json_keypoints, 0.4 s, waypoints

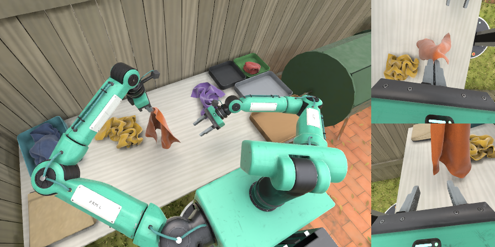R 465 -49 210, 1 87 -50, 100 -2 0, 59. L 551 155 397, -3 -26 -97, -100 9 1, 2. Base. Camera 47 252 1067, 47 -25 -85, -44 -90 2
{"right": {"points": [464.1, -152.5, 269.7, 426.1, -48.0, 209.9, 504.7, -49.2, 209.5]}, "left": {"points": [554.7, 185.9, 512.6, 540.3, 156.1, 396.7, 561.9, 154.1, 396.6]}, "base": [0.0, 0.0, 0.000]}

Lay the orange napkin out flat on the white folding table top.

{"right": {"points": [403.3, -123.6, 245.9, 408.6, -9.4, 195.0, 474.8, -34.1, 195.5]}, "left": {"points": [554.4, 185.8, 512.7, 538.9, 156.1, 396.8, 562.9, 153.9, 396.7]}, "base": [0.0, 0.1, 0.000]}
